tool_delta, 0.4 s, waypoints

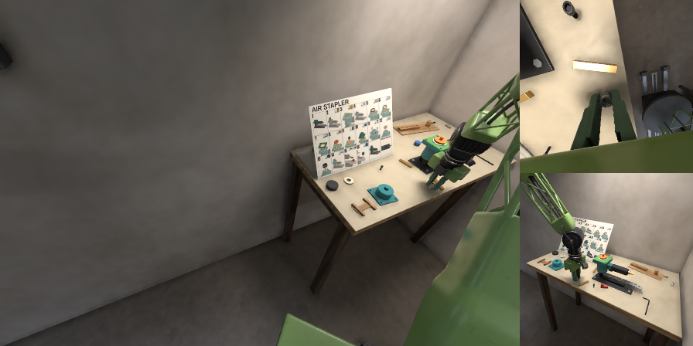R 692 681 603, 0 100 0, 39 0 -92, 18. Base. Head 23 45. Camera 692, 0 71 71, 100 0 0

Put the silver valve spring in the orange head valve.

R553438368500500500482 B500500500
